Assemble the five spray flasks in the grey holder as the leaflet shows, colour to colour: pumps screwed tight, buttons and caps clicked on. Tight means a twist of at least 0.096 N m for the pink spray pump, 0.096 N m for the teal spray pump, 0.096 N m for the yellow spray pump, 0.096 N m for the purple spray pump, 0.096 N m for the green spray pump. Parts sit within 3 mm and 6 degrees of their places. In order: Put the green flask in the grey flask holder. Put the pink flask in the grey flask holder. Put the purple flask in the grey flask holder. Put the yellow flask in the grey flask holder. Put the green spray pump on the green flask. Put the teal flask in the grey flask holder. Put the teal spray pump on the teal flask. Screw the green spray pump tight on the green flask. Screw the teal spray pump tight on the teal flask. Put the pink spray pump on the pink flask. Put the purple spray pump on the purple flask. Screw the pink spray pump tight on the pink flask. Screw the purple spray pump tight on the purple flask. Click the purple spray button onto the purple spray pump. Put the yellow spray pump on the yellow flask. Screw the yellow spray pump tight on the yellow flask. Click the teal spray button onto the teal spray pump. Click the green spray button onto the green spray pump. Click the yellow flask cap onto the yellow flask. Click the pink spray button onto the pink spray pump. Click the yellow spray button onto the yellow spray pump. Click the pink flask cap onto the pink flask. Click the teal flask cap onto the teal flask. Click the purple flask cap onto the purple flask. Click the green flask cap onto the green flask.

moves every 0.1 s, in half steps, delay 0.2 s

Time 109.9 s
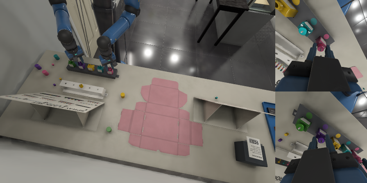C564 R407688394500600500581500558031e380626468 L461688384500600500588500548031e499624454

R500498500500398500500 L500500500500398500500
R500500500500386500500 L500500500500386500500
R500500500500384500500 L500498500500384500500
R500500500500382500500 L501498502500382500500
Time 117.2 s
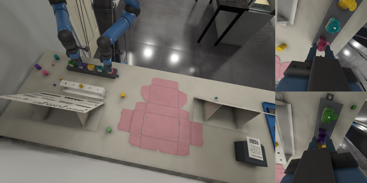C564 R407688394500600499456500590031e379626469 L461688384500600500467500595031e499624454

R500500500500382500500 L500500500500382500500
R500500500500382500500 L500500500500382500500
R500500500500384500500 L500500500500382500500
R500498500500382500500 L500498500500382500500
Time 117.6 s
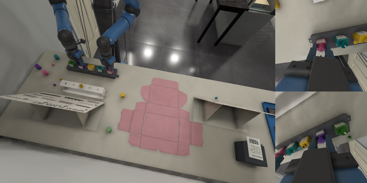C564 R407688394500600499402500522031e379626469 L461688384500600500406500534031e499624454

R500498500501382502500 L500498500500382500500
R500500500501382502500 L500500500500382500500
R500500500500382500500 L500500500500382500500
R500500500500382500500 L500500500500382500500
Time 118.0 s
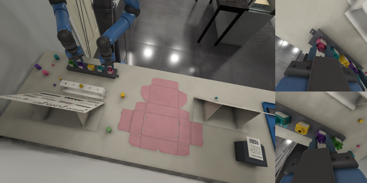C564 R407688394500600500422500438031e379626469 L461688384500600500415501448031e498624454

R500500500500382500500 L500500500500382500500
R500500500500382500500 L500500500498382501500
R500498500500382500500 L500498500498382501500
R501498502500384500500 L499498503500384500500
